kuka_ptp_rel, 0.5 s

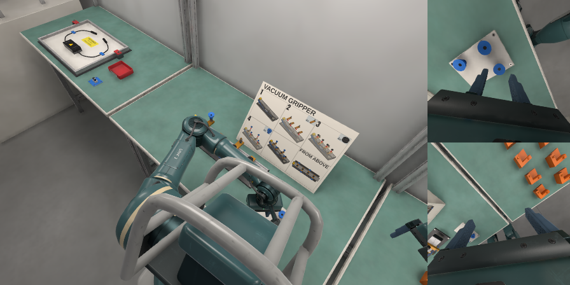R joints 118 71 -94 109 -74 108 -107, 386 -350 276, 0 0 -100, -55 -83 0, 110. L joints 86 22 -97 117 -97 85 -46, 335 30 69, 0 0 -100, -63 78 0, 46. Torso joints 416. Base. Camera -25 -32 923, 48 37 -80, 61 -79 0

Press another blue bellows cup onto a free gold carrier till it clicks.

L: PTP_REL {A1 -3.83, A2 -0.33, A3 -3.50, A4 -1.60, A5 -5.28, A6 -2.97, A7 -0.26}
